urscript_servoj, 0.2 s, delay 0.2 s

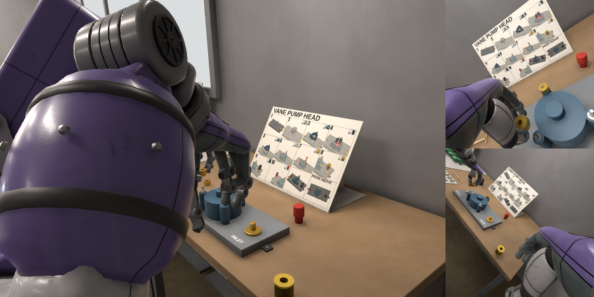R joints 143 86 -54 123 -66 100 -159, 331 -300 322, 1 0 -100, 91 42 1, 52, tips 15 13 124, 23 80 125, 6 81 125, -10 40 66. L joints 135 58 -91 114 65 -84 70, 550 236 157, 0 1 -100, -97 -26 -1, 19, tips 14 -29 124, 24 -64 125, 6 -64 125, -10 -43 56. Torso joints 356. Base. Camera 170 -642 517, 44 85 -30, 87 -48 -7
servoj([2.4951, 1.5033, -0.9360, 2.1407, -1.1517, 1.7511, -2.7749]) # right
rq_move(116) # right
set_thumb([0.015, 0.013, 0.124]) # right
set_index([0.023, 0.080, 0.125]) # right
set_middle([0.006, 0.081, 0.125]) # right
set_ring([-0.010, 0.040, 0.066]) # right
servoj([2.3611, 1.0184, -1.5957, 1.9855, 1.1424, -1.4671, 1.2289]) # left
rq_move(204) # left
set_thumb([0.014, -0.029, 0.124]) # left
set_index([0.024, -0.064, 0.125]) # left
set_middle([0.006, -0.064, 0.125]) # left
set_ring([-0.010, -0.043, 0.056]) # left
set_torso([0.356])
set_base([0.000, 0.000, 0.0000])

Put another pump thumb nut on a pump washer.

servoj([2.4947, 1.5043, -0.9363, 2.1401, -1.1517, 1.7510, -2.7766]) # right
rq_move(115) # right
set_thumb([0.015, 0.012, 0.124]) # right
set_ring([-0.010, 0.041, 0.065]) # right
servoj([2.3615, 1.0173, -1.5954, 1.9851, 1.1432, -1.4680, 1.2291]) # left
rq_move(243) # left
set_thumb([0.015, -0.046, 0.119]) # left
set_index([0.023, -0.056, 0.123]) # left
set_middle([0.006, -0.056, 0.122]) # left
set_base([-0.004, -0.004, 0.0001])
